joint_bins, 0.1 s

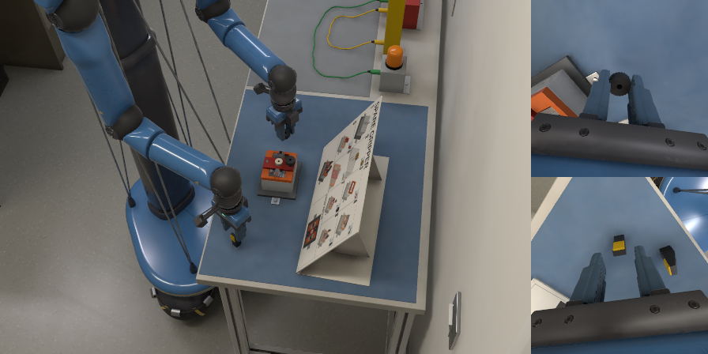R joints -6 1 92 0 -93 -80, 437 -179 75, 0 0 -100, -100 6 0, 38. L joints -12 -17 107 0 -90 3, 325 163 65, 0 0 -100, 15 99 0, 26. Torso joints 818. Base. Camera 1196 -787 1682, -41 40 -82, 75 65 -6

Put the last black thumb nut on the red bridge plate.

128 128 128 128 128 128 104 119 132 135 128 118 157 0 128 128 128 128
